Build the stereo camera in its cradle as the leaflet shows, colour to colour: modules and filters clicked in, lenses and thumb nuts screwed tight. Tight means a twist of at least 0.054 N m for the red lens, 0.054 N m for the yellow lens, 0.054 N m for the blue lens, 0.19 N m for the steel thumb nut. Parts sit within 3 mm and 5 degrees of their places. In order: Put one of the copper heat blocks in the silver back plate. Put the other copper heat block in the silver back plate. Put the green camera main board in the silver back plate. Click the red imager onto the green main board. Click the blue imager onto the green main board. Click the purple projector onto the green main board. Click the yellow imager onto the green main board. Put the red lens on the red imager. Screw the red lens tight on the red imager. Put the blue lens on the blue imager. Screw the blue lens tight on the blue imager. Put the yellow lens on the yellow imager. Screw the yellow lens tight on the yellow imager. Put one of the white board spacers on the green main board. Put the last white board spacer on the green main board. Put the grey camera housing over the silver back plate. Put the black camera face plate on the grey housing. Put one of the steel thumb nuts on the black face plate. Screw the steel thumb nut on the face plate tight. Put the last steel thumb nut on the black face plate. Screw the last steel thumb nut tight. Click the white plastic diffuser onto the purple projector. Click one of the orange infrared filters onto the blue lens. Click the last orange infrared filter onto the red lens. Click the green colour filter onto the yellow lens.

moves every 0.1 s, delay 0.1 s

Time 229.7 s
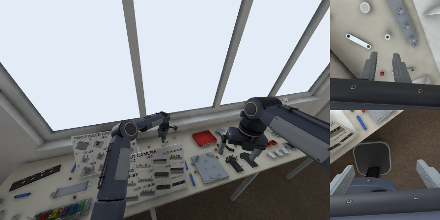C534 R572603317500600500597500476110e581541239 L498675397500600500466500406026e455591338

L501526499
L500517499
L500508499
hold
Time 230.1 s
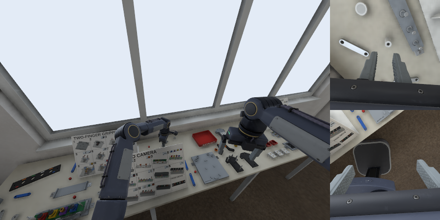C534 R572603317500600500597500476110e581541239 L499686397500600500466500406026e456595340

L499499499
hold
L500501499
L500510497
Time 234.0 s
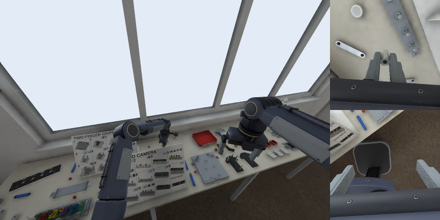C534 R572604317500600500597500476110e581541239 L500681393500600500466500406014e455589337

L505454480
L504449480
L504448480
L503451481
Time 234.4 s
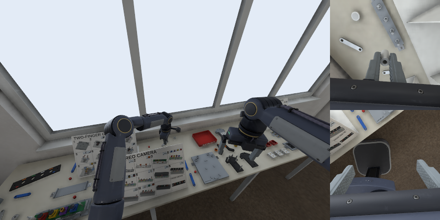C534 R572604317500600500597500476110e581541239 L502660385500600501466500406014e451575330

L502458482
L500471486
L500480490
L500491495
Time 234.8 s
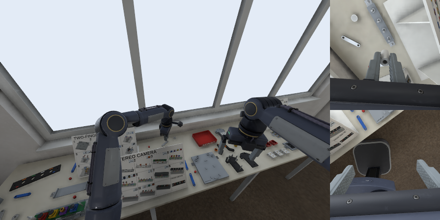C534 R572604317500600500597500476110e581541240 L502646379500600500466500406014e449567324

L500496498
hold
hold
B499503502
B495512506
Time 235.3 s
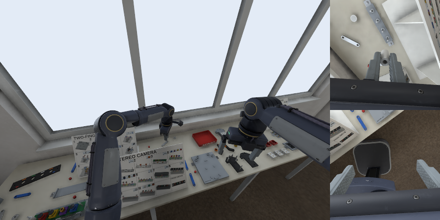C534 R572604317500600500597500476110e580541240 L502645379500600500466500406014e449567324

B489525513
B483538519
B479546524
B476552527
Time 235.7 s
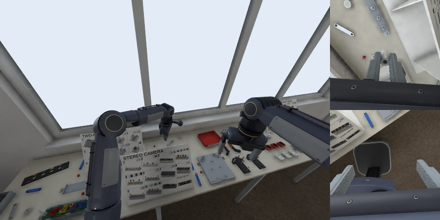C534 R571604317500600500597500476110e577541239 L501645378499600500466500406014e444566322

B476553527
B477552527
B480546524
B483538520
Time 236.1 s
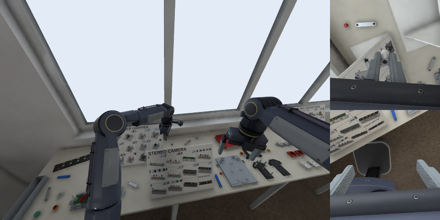C534 R572604317500600500597500476110e578541240 L502645379500600500466500406014e446567323

B489525514
B494514508
B497508504
B496515507
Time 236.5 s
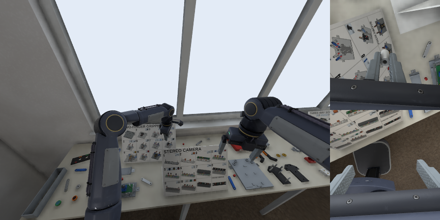C534 R573604318500600500597500476110e581541240 L503646379500600500466500406014e450567324

B493529514
L493499499 B490542521
B487551525
B486556527
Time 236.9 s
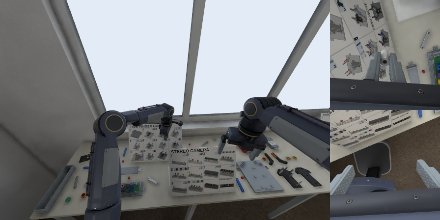C534 R571604317500600500597500476110e577541240 L501646379499600500466500406014e444567323

B486556528
B486554527
B488548524
B491538519
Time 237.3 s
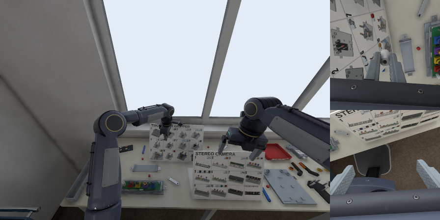C534 R572604317500600500597500476110e579541240 L502646379500600500466500406014e447567323

B494525513
B497511506
hold
hold
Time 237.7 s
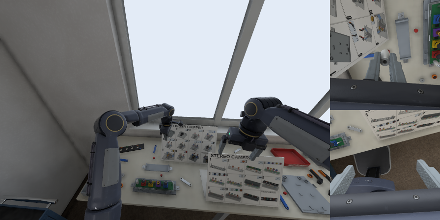C534 R573604317500600500597500476110e582541239 L503646379500600500466500406014e451567324

hold
hold
hold
hold
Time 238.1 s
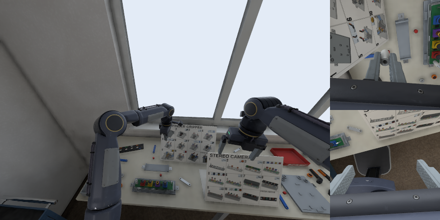C534 R572604317500600500597500476110e581541239 L502646379500600500466500406014e449567324

hold
L501502488
L503507475
L506514462
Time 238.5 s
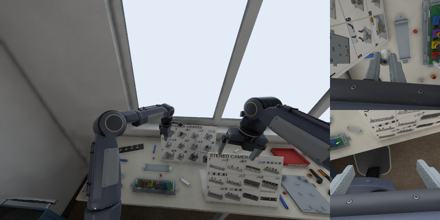C534 R572604317500600500597500476110e581541239 L502647375500600500466500406014e448565322

L508521453
L509526450
L510528449
L511527451
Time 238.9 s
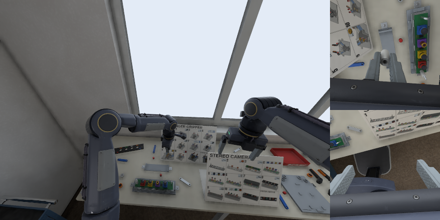C534 R572604317500600500597500476110e581541240 L506657355499600500466500406014e448560318

L511526451
L509524453
L507522459
L505518472
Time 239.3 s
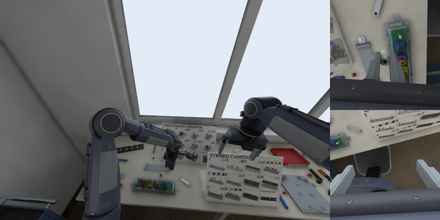C534 R572604318500600500597500476110e581541240 L510668335499600500466500406014e455559317

L502513483
L500506492
hold
hold
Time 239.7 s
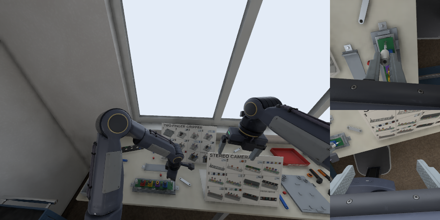C534 R572604318500600500597500476110e581541240 L511673328500600500466500406014e457559317

hold
hold
hold
L499500499
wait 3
L497509500
L494518500
